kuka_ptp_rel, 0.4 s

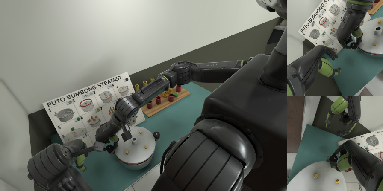R joints 75 -12 -93 80 53 -57 41, 383 262 927, 0 0 -100, 51 86 0, 13, tips 15 27 125, 16 66 126, 7 43 66, -10 41 60, -21 40 54. L joints 6 27 31 126 51 -108 -19, 370 367 971, 0 0 -100, -93 36 0, 36, tips 15 -21 124, 24 -72 125, 7 -72 125, -10 -40 66, -21 -39 60. Torso joints 463. Base. Camera 11 356 1470, 61 -49 -62, -66 -75 -6

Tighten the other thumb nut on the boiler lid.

R: GRIP(17.2)
R: SET_thumb({thumb_x -11.3, thumb_y -5.9, thumb_z 1.0})
R: SET_index({index_x 9.7, index_y 5.9, index_z 1.0})
R: SET_middle({middle_x 0.1, middle_y 0.0, middle_z 3.6})
R: SET_ring({ring_x 0.0, ring_y -0.1, ring_z 3.6})
R: SET_little({little_x -0.2, little_y 0.0, little_z 2.5})
L: GRIP(35.6)
